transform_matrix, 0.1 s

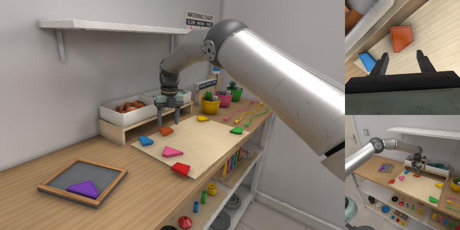R 663 -304 68, 0 0 -100, -55 -83 0, 62. Base. Camera 178 301 401, 57 -74 -36, -79 -62 3
matrix: 0.833 -0.553 0.000 0.663 -0.553 -0.833 -0.001 -0.304 0.001 0.001 -1.000 0.068; gripper: 0.062
base: 0.000 0.000 0.000

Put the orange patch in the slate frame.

matrix: 0.833 -0.553 0.000 0.665 -0.553 -0.833 -0.001 -0.307 0.001 0.001 -1.000 0.063; gripper: 0.076
